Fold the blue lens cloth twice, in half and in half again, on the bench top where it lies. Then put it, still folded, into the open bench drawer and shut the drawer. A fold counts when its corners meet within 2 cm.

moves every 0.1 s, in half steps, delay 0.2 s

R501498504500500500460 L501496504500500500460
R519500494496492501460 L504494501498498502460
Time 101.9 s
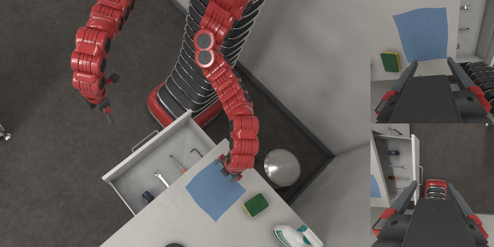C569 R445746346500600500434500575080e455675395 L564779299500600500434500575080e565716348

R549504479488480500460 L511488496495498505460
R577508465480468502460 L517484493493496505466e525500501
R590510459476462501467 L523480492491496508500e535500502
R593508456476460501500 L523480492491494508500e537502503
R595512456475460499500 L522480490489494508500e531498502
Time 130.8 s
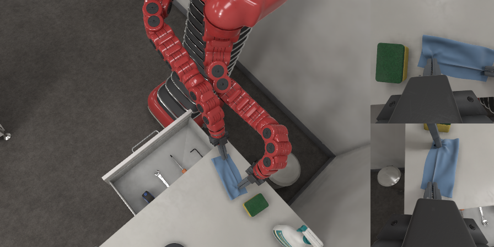C569 R574809320535575444415500448002e522747399 L589809289468591472435500576002e598760353

R494476499518502474500
R491464496524500465500
R492464500524498463500
R496466501521498461500
R501474504521498461500
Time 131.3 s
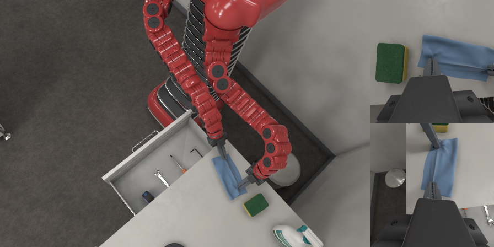C569 R572806320542575449415513449002e518749397 L589809288468591472435500576002e598760353

R498474502523500461500
R496476503524500465500
R496478503518500474500
hold
R499492504
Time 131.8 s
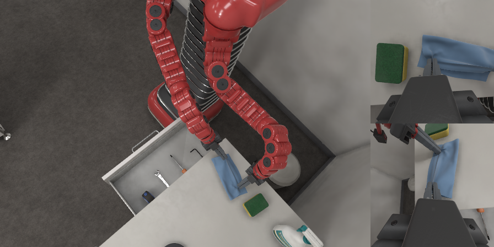C569 R572801319562568461423544453002e510752392 L589809289468591473435500576002e598760353

hold
hold
R504508509505504493500
R510518512508508486500
R513526516510510480500
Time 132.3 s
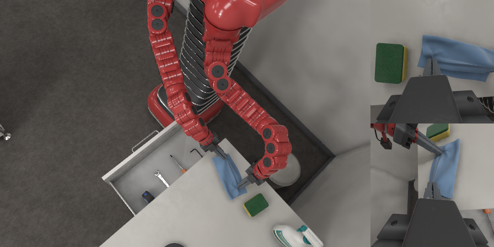C569 R572799319566565464426550455002e508751390 L589809289468591473435499576002e598760353

R510526512511510482500
R503524507
R498524502502504498500
R496518501494502509500
R496514501490500520500
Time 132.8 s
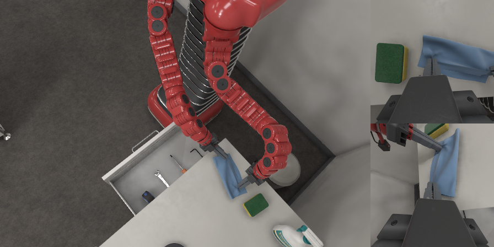C569 R574805320571560463430560463002e508757392 L589809289468591473435500576002e598760353

R496508501483500530500
R496508501480500536500
R498504500479502541500
R498502502479502541500
R498502502478500543500e537450513
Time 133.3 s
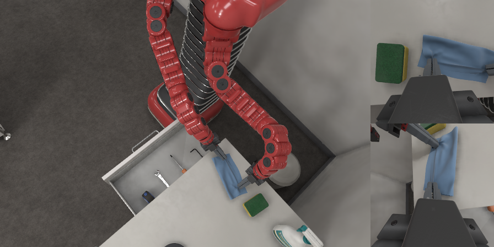C569 R573808320562567458422546458002e511757394 L589809289468591472435500576002e598760353

R498502502477500541500
R500504502477500541500
R501504504480500536500
R498502502489500527500
hold
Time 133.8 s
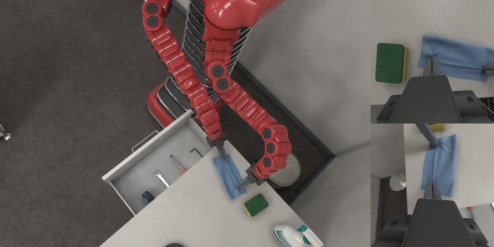C569 R573809320540574446412514454002e519747398 L589809288468591472435500576002e598760353

hold
hold
hold
R498494502508502488500
R498486500514502477500
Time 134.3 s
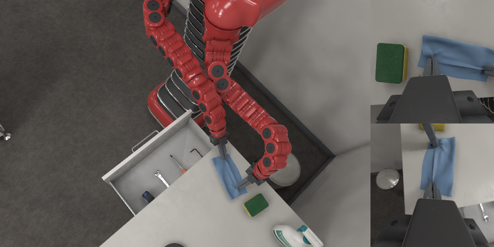C569 R573809320532575442412501453002e523742398 L589809289468591472435500576002e598760353

R496482499518500466500
R496478499519498462500
R496482499519498462500
R498486502519500462500
R498490502517500462500
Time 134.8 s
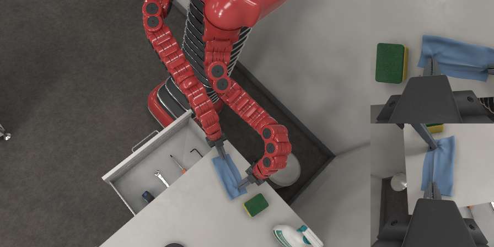C569 R572807319545574450413522455002e517748397 L589809288468591472435500576002e598760353

R498488502517500462500
R496488501518498464500
R498488502518498466500
R498490502514500475500
R498492502
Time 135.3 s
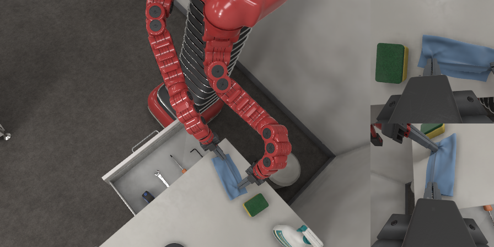C569 R572804319564565459424551460002e510756394 L589809289468591472435500576002e598760353

hold
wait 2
R501494504500500500538 L504500497500500500528
R503492506 L505500495
R505492507 L509500492
R505492507 L509502492
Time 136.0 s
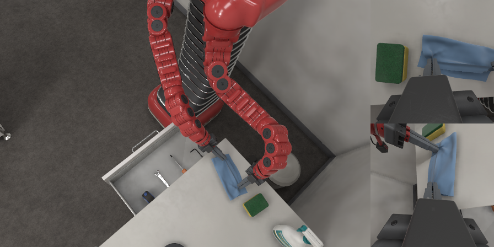C569 R572804319570561462428559462002e507756392 L589809288468591473435500576002e598760353

R505492507 L509500494
R508492509 L507500495
R508494509 L507500495
R508494509 L507500493
hold
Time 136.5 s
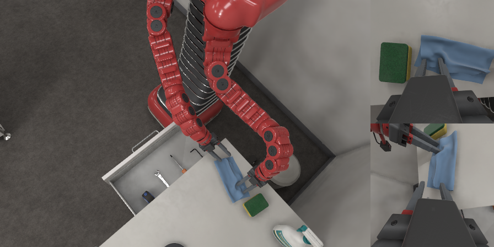C569 R573802320570561462428559463040e507756392 L591810286468591473435500576030e598758351

R503496504
hold
hold
hold
R501490504 L498484502
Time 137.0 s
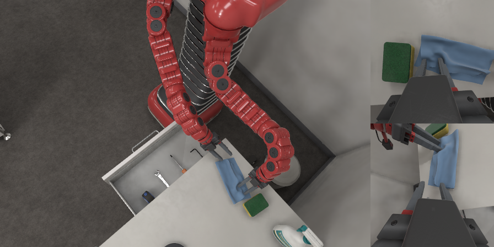C569 R574802320570561462428559463040e508756393 L592810285468591472435500576030e597757350

R499484504498500502500 L496468503
R494480503496500509500 L489456506498502502500
R488482502489500518500 L479454510495504505500
R486482501485498527500 L470458514493508507500
R484486499480500534500 L464462515493510507500
R482488499480500536500 L462466515494510509500
